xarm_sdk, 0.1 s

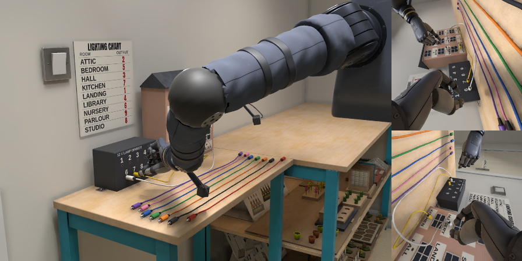R 612 -39 927, 82 -9 -57, 11 99 0, 6, tips 15 32 124, 16 62 126, 6 44 70, -10 40 64, -22 40 58. L 568 250 859, 87 18 -46, -31 93 -21, 6, tips 15 -32 124, 16 -62 125, 7 -44 74, -10 -41 66, -21 -39 59. Base. Camera -183 1057 1199, 57 -79 -21, -81 -58 -1
right.set_servo_cartesian([612.4, -39.4, 927.0, -179.8, 55.1, 173.7])
right.set_gripper_position(52)
right.move_thumb(15.1, 31.7, 124.5)
right.move_index(15.5, 61.7, 125.8)
right.move_middle(6.2, 43.5, 70.1)
right.move_ring(-9.9, 40.3, 64.5)
right.move_little(-21.9, 39.9, 57.8)
left.set_servo_cartesian([567.9, 250.3, 859.0, -156.1, 59.5, -140.9])
left.set_gripper_position(51)
left.move_thumb(15.3, -32.0, 124.1)
left.move_index(15.8, -61.6, 125.2)
left.move_middle(6.5, -43.9, 73.9)
left.move_ring(-9.6, -40.7, 65.7)
left.move_little(-20.9, -38.9, 59.2)
base.move(0.0, 0.0, 0.0)

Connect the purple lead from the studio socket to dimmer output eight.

right.set_servo_cartesian([606.1, -65.1, 921.8, -179.8, 55.1, 166.2])
right.move_thumb(14.4, 31.4, 124.5)
right.move_index(14.9, 60.8, 125.7)
right.move_middle(6.2, 43.5, 72.1)
right.move_ring(-10.0, 40.2, 64.9)
right.move_little(-21.7, 39.8, 58.0)
left.set_servo_cartesian([563.7, 255.6, 858.6, -160.1, 59.2, -137.9])
left.set_gripper_position(48)
left.move_thumb(15.0, -32.1, 124.5)
left.move_index(15.8, -61.8, 125.2)
left.move_middle(6.5, -43.8, 73.9)
left.move_ring(-9.7, -40.7, 65.9)
left.move_little(-20.7, -38.9, 59.3)
base.move(-0.1, 0.0, 0.0)
